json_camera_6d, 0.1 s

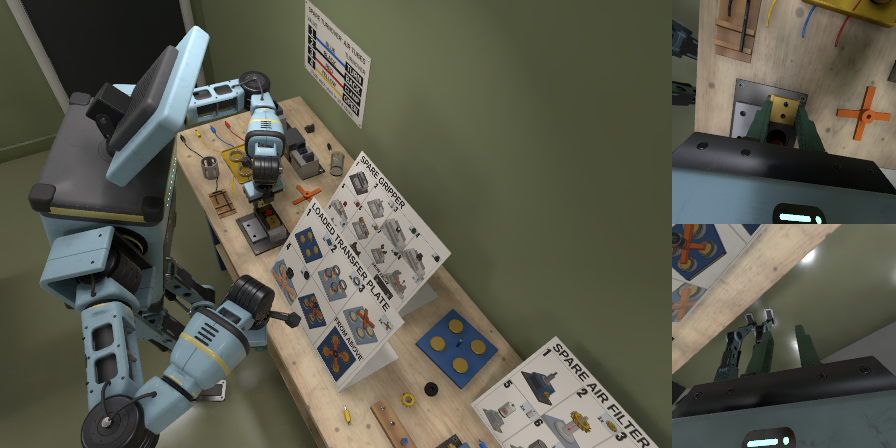R -181 272 1042, -6 61 79, 10 79 -61, 31. L -238 -71 1420, -20 40 90, 86 -37 36, 34. Base. Camera 1170, 6 -61 -79
{"right": {"position": [-0.181, 0.272, 1.042], "rotation": [0.993, -0.038, 0.111, 0.098, 0.790, -0.605], "gripper": 0.031}, "left": {"position": [-0.238, -0.071, 1.420], "rotation": [-0.471, -0.841, 0.266, 0.859, -0.368, 0.356], "gripper": 0.034}, "base": [0.000, 0.000, 0.000]}

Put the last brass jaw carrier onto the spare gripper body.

{"right": {"position": [-0.181, 0.272, 1.043], "rotation": [0.993, -0.039, 0.111, 0.099, 0.790, -0.605], "gripper": 0.031}, "left": {"position": [-0.231, -0.063, 1.414], "rotation": [-0.471, -0.840, 0.267, 0.859, -0.369, 0.356], "gripper": 0.024}, "base": [0.000, 0.000, 0.000]}
